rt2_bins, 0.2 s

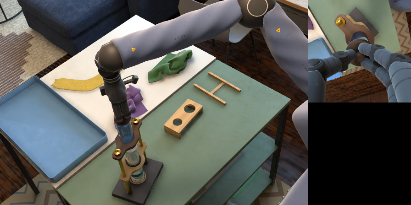R 722 257 452, 0 0 -100, -96 29 0, 5, tips 0 -18 176, 15 7 178, -15 13 177. Camera -234 614 1576, 60 -31 -73, -56 -82 -11

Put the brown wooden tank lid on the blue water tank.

0 128 128 126 128 128 128 255 128 128 128 128 128 128 128 128 128
